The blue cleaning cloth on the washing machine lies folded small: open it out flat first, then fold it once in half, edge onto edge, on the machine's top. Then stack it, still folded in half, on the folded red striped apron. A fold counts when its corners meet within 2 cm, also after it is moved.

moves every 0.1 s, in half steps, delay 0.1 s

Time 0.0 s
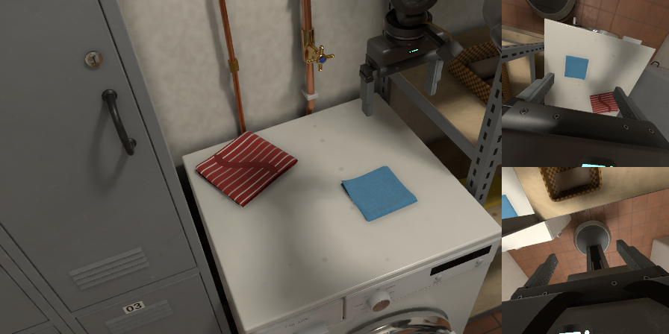C546 R657641443500600500595500532110e725568424 L547641417500600500405500467110e569577357

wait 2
L498498495
L491498489503498499500
L485496482505496498500
L479494474507494498500
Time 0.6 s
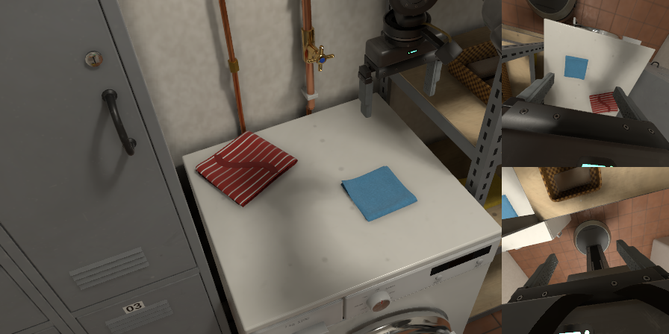C546 R657641443500600500595500532110e725568424 L546641415500600501406501467110e568577356

L476494466510492497500
L472496459510492495500
L467498453511490493500
L465502448513490494500
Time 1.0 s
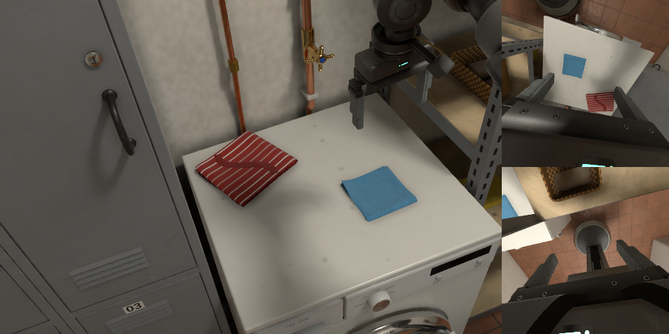C546 R657641443500600500595500532110e725568424 L540640408503600508408506462110e565579348

L464508443515490493500e483524426
L466514440516490491500e480530423
L466520440517490489500e476540422
L468530440517492487500e470552422
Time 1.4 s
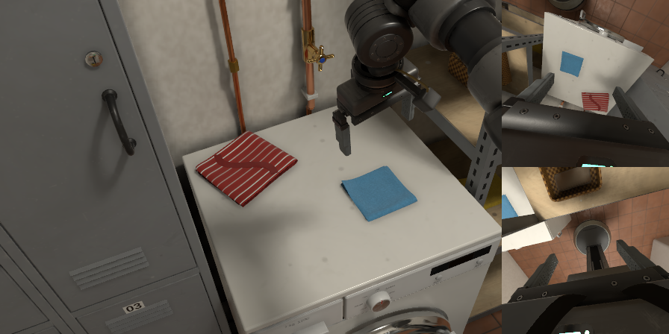C546 R657641443500600500595500532110e725568424 L534641398507598517411514457110e561584333

L472540446518494485500e469562424
L476548452518494483500e468572428
L482556460519496481500e468580434
L487566470520498479500e465590442
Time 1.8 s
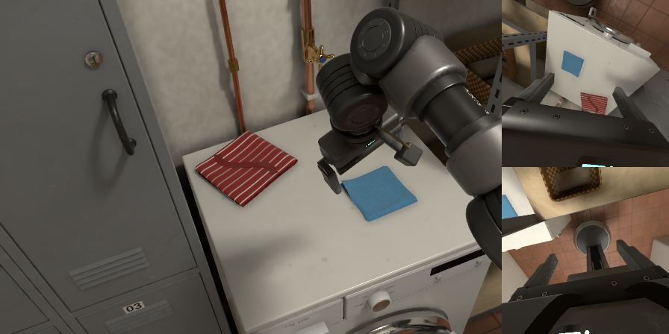C546 R657641443500600500595500532110e725568424 L527650386518593532416531456110e555597318

L491576482520500479500e463596454
L495584496518500479500
L501594511514500477500
L508598526510502476500e458608500
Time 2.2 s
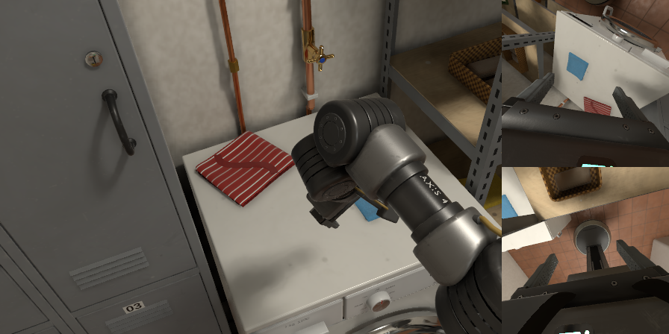C546 R657641443500600500595500532110e725568424 L526663383529585543421547460110e547616308

L516602539508504477500e458606517
L524602555503504480500e459604534
R502500501 L532600566500506481500e462596550
L541590577497510484500e464582568
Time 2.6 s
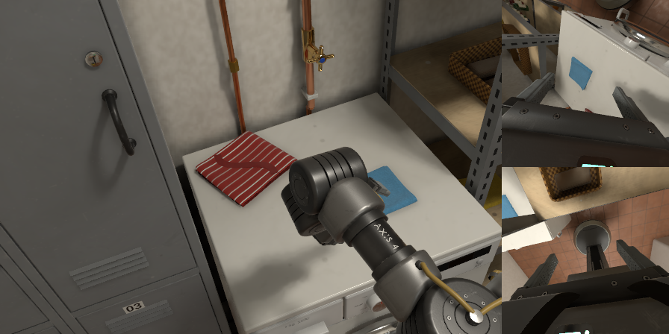C546 R657641443500600500595500532110e725568424 L529686392545576547430563465110e539638310

L547580586495514490500e468568582
L553570592494518494500e471560591
Re499500502 L557558593492520497500e476542602
L556542591490520503500e481522605
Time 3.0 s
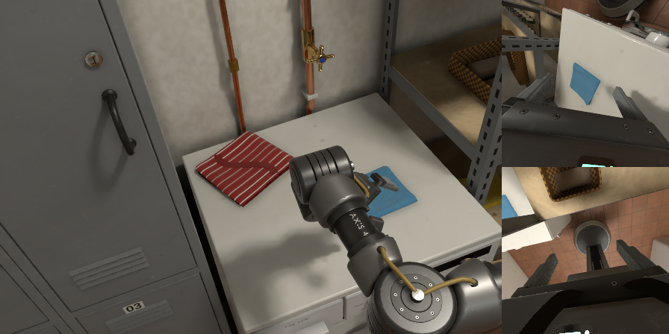C546 R657641443500600500595500532110e725568424 L539702409555574539432567470110e532653326

L552530588490520511500e487504606
L550526583487520514500e494490610
L538518574487516519500e501478602
L526512566485514525500e506464599
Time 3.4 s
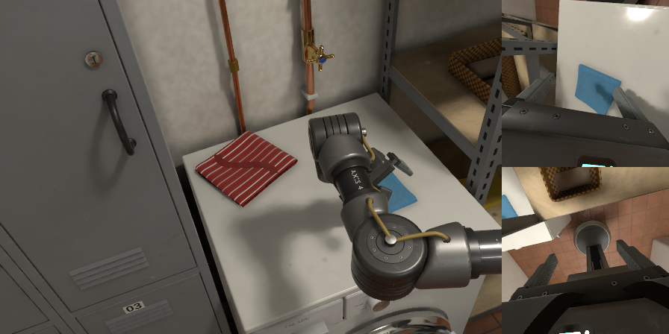C546 R657641443500600500595500532110e725568424 L549709426555580525424560475110e529655348

L516506558486512529500e513450593
L504500550485510533500e515446586
L493492540486506535500e520440572
L481488531486502535500e523438563
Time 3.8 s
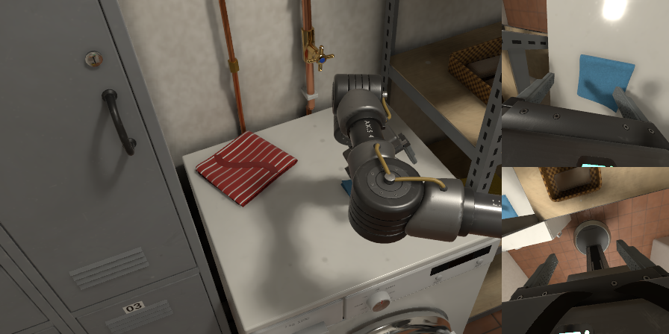C546 R657641443500600500595500532110e725568425 L551710438539591512412540477110e532646367

L471482522488500534500e525434551
L465478516488496534500e525442544
L463478509489494532500e524446534
L461478502490494528500e523450527
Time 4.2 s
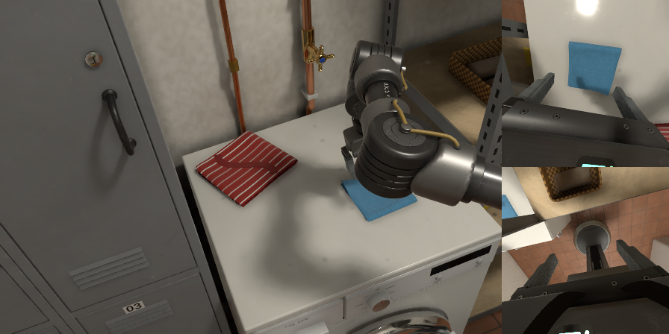C546 R657641443500600500595500532110e725568425 L546706442516599504405516473110e536634378

L461476497492494525500e521454520
L463476496492492523500e518460515
L468480493494492519500e516468510
L473482493494494517500e514474509
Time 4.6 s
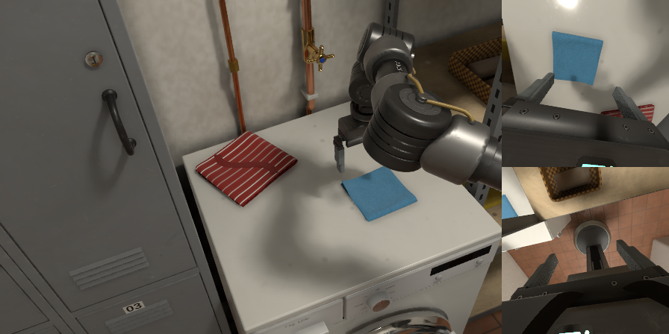C546 R657641443500600500595500532110e725568425 L538702442499600499405499468110e541624382

L477486494495494513500e511480506
L484488497497496509500e507488504
L491494497e504492501
hold
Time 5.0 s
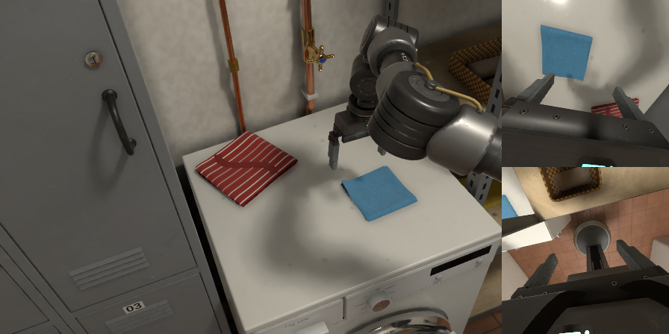C546 R657641443500600500595500532110e725568425 L534699441491600496407490465110e543620384

hold
hold
L513520500501500498484e499502497
L527542503501500496460e498506499
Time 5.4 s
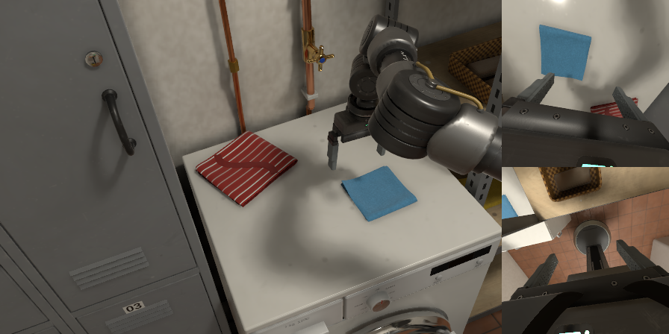C546 R657641443500600500595500532110e725568425 L533699441491600496407490465110e543620384

L539568505503500492460e491524501
L549582506505500491462e486540504
L549588506506500489500e485548506
L543582504503500491464
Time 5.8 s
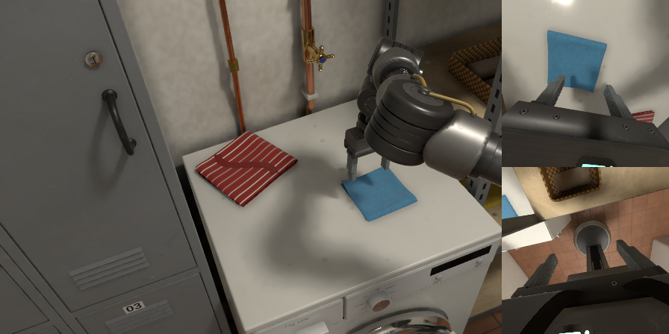C546 R657641443500600500595500532110e725568425 L542713441496600498407495465067e542624385

L530570504503500492500
L518554502
L506542502
L502532501
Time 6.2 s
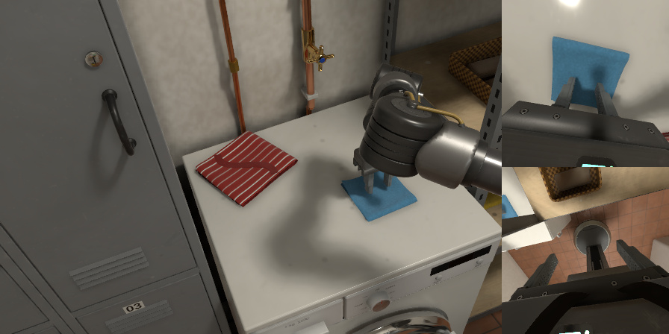C546 R657641443500600500595500532110e725568425 L547726442500600500406500465038e540632387

L502520507e499520508
L506506519e504514514
L514502539e514514534
L518502553e524506548
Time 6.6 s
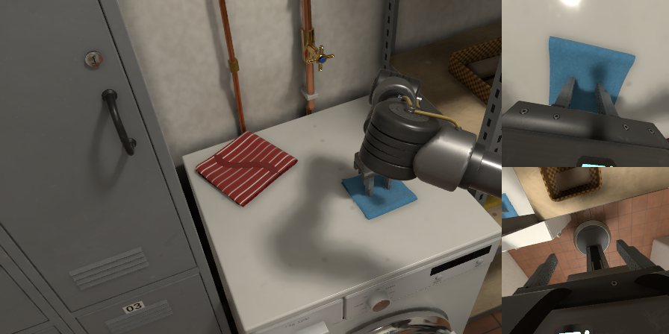C546 R657641443500600500595500532110e725568425 L548730444500600500407500465038e540636388

L515502548
L512498534
L505480516
L492456506
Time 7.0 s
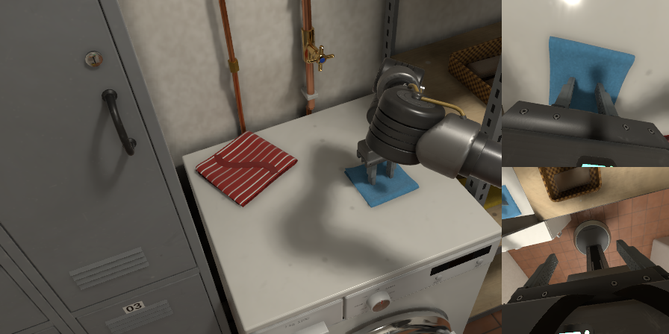C546 R658641444500600500595500532110e725568425 L551729453500600500406500465038e544636396

L463438502497500508500e510456497
L436436501495500513500e516452503
L432448502495500515500e518462510
L447464501496500511500
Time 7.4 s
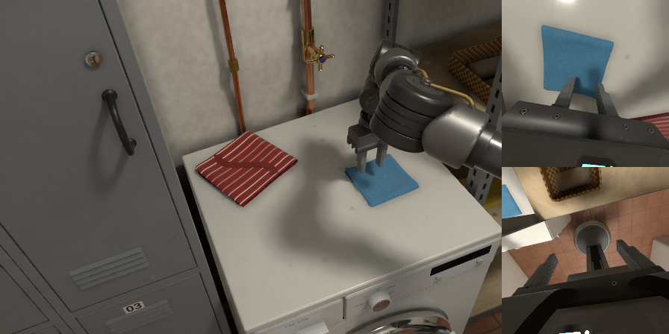C546 R657641443500600500595500532110e725568425 L542718453495600498407494465038e546630397

L468480500
hold
hold
hold
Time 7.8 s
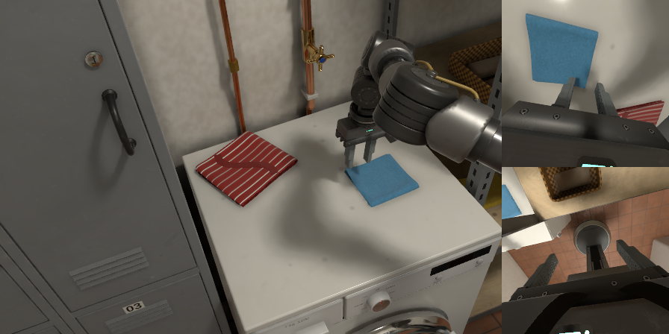C546 R657641443500600500595500532110e725568425 L536714453491600497407490465038e548627397

hold
L495516515
L489532526
L486544529
